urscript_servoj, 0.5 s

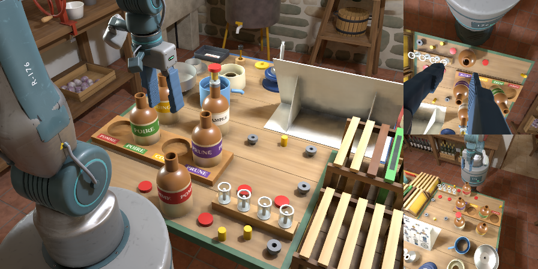R joints 21 -9 135 0 53 8, 315 -109 363, 0 0 -100, 48 88 0, 52. Torso joints 231. Base. Camera -410 -293 829, 79 9 -61, 8 -100 -4
servoj([0.3617, -0.1507, 2.3613, -0.0041, 0.9248, 0.1384])
rq_move(109)
set_torso([0.231])
set_base([0.000, 0.000, 0.0000])

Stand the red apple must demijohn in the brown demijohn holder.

servoj([0.3614, -0.1581, 2.3546, -0.0038, 0.9377, 0.1385])
rq_move(107)
set_torso([0.182])
set_base([0.000, 0.000, 0.0003])
